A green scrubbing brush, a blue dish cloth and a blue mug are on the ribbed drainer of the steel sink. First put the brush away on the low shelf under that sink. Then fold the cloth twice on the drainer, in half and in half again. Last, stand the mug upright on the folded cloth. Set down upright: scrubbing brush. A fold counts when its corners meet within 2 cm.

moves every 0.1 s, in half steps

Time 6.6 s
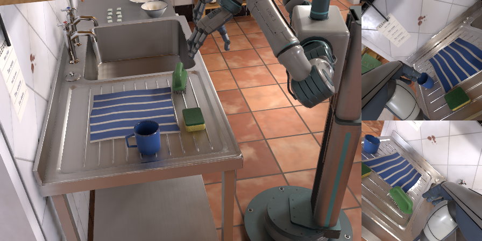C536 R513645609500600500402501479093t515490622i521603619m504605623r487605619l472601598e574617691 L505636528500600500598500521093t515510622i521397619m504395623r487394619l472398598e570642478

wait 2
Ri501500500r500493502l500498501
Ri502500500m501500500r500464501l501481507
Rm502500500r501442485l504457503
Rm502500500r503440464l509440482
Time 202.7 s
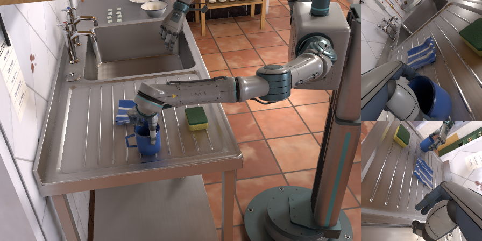C536 R473674620472594518464507407020t515530622i524565623m506565623r491531578l482532570e570598654 L455693501496600498538499408070t515500623i524415623m507415623r492472565l483469557e547645489

L500486500
L500472500
L500458502
L496454512
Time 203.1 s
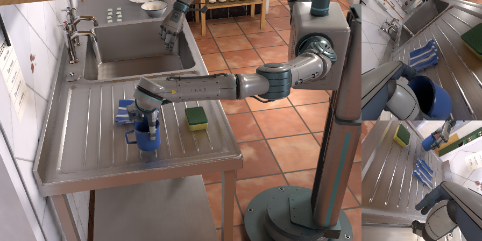C536 R472674620472594518464507407020t515530622i524565623m506565623r491531578l482532570e570598654 L455687501496600498538500408070t515500623i524415623m507415623r492471564l483469556e547643490

L490458528
L483470548
L475482566
L469492583500498500500
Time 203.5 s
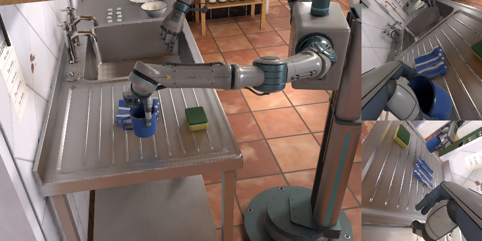C536 R472674620472594518464507407020t515530622i524565623m506565623r491531578l482532570e570598654 L451681511496600498538500408070t515500623i524415623m507415623r492471564l483469556e544640494

L466498591
L466498595500498500500t500477498r499500498
L466498595
L466500591500498500500
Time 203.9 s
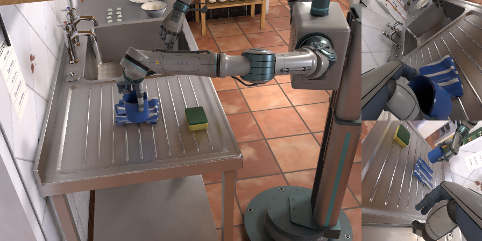C536 R472674620472594518464507407020t515530622i524565623m506565623r491531578l482532570e570598654 L444680530497600498540499408070t515499623i524414623m507414623r492471564l483469556e537637503

L467504587
L473510570500498502500
L481518552
L489524530
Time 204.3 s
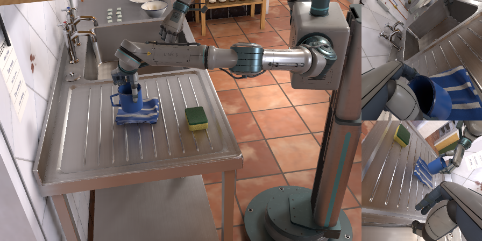C536 R472674620472594518464507407020t515530622i524565623m506565623r491531578l482532570e570598654 L437683546496600498541499409070t515499623i524414623m507414623r492471564l483469556e531638513

L494528514
L496522504
L500514502
L502506500
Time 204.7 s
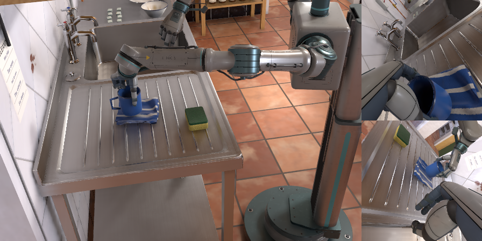C536 R472674620472594518464507407020t515530622i524565623m506565623r491531578l482532570e570598654 L436688548496600498541500409070t515499623i524414623m507414623r492471564l483469556e530640514

hold
hold
hold
L498500498
L498502494
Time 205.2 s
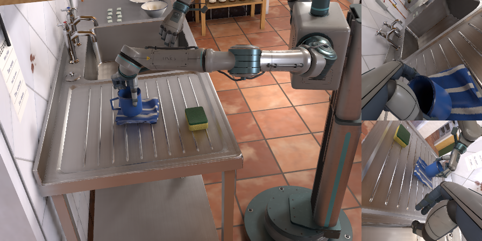C536 R472674620472594518464507407020t515530622i524565623m506565623r491531578l482532570e570598654 L436688548496600498541500409070t515499623i524414623m507414623r492471564l483469556e530640514

L498502490
L496502488
L496502490
L498500494
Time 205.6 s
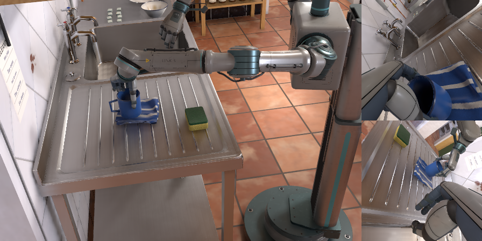C536 R472674620472594518464507407020t515530622i524565623m506565623r491531578l482532570e570598654 L436689546496600498541500409070t515499623i524414623m507414623r492471564l483469556e529641514

L498500496
L500500498
hold
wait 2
L500502500
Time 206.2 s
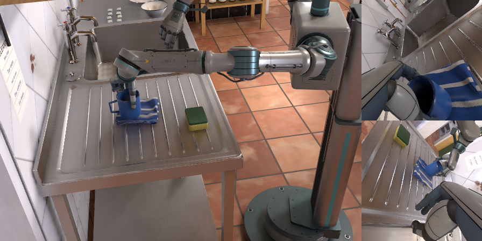C536 R472674620472594518464507407020t515530622i524565623m506565623r491531578l482532570e570598654 L436689545496600498541500409070t515499623i524414623m507414623r492471564l483469556e529641514

L500506500
L500510500
L500510500
L500510500
